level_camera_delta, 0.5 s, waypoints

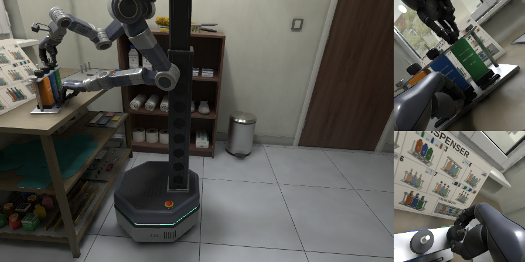R -693 263 1179, -1 100 0, -89 0 45, 29, tips 15 24 124, 24 68 126, 6 68 125, -10 43 56, -22 41 51. L -612 409 1108, -58 81 0, 81 58 0, 0, tips 14 -48 122, 21 -55 126, 3 -51 126, -13 -47 122, -28 -49 109. Base. Camera 1199, 2 45 89, 100 -5 0

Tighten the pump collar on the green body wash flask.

R498500498501454499507t500497500i500505500m500504500r500500500l501499501 L498506498500499499500t501499500i499505499m500503499r500500500l500500500 B500500500
